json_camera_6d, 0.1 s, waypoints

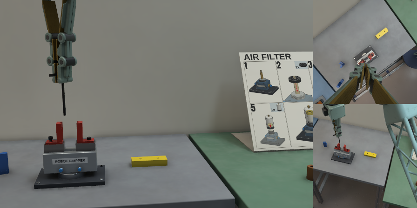R -203 -69 813, 0 98 20, 79 12 -60, 4. Camera 336, 0 -98 -20
{"arm": {"position": [-0.203, -0.069, 0.813], "rotation": [0.609, -0.157, 0.778, 0.793, 0.121, -0.597], "gripper": 0.004}}

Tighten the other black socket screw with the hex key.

{"arm": {"position": [-0.220, -0.062, 0.811], "rotation": [-0.009, -0.196, 0.980, 1.000, 0.003, 0.010], "gripper": 0.000}}
